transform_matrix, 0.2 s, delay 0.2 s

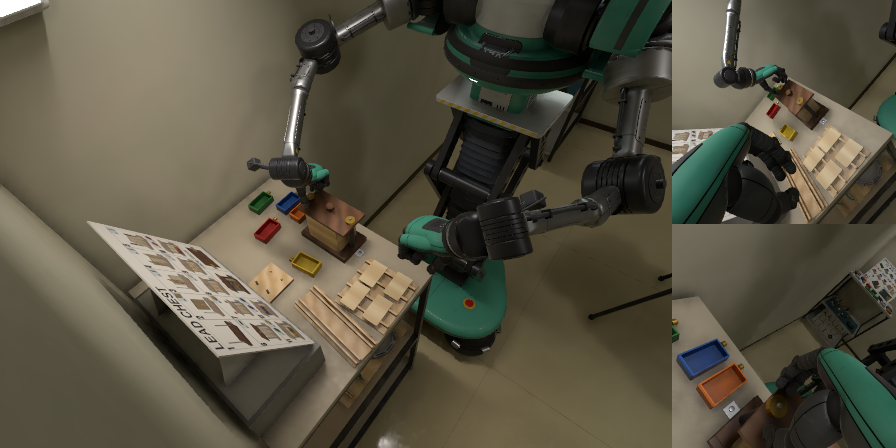R 437 -278 938, 1 0 -100, -92 -39 -1, 42, tips 15 18 124, 23 75 126, 6 75 125, -10 41 64, -22 40 58. L 527 135 1109, 9 -1 -100, 21 98 0, 13, tips 15 -33 124, 24 -61 125, 7 -61 125, -10 -40 66, -21 -39 60. Base. Camera 862 297 1672, -41 -48 -78, -67 74 -9
right matrix: 0.391 -0.920 0.011 0.437 -0.920 -0.391 -0.003 -0.278 0.007 -0.009 -1.000 0.938; gripper: 0.042; thumb: 0.015 0.018 0.124; index: 0.023 0.075 0.126; middle: 0.006 0.075 0.125; ring: -0.010 0.041 0.064; little: -0.022 0.040 0.058
left matrix: -0.974 0.207 0.087 0.527 0.207 0.978 -0.015 0.135 -0.088 0.004 -0.996 1.109; gripper: 0.013; thumb: 0.015 -0.033 0.124; index: 0.024 -0.061 0.125; middle: 0.007 -0.061 0.125; ring: -0.010 -0.040 0.066; little: -0.021 -0.039 0.060
base: 0.000 0.000 0.000

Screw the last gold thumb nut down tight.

right matrix: 0.391 -0.920 0.011 0.438 -0.920 -0.391 -0.003 -0.278 0.007 -0.009 -1.000 0.938; gripper: 0.035; thumb: 0.015 0.023 0.124; index: 0.023 0.069 0.126; middle: 0.007 0.071 0.126; ring: -0.010 0.041 0.066; little: -0.021 0.039 0.060
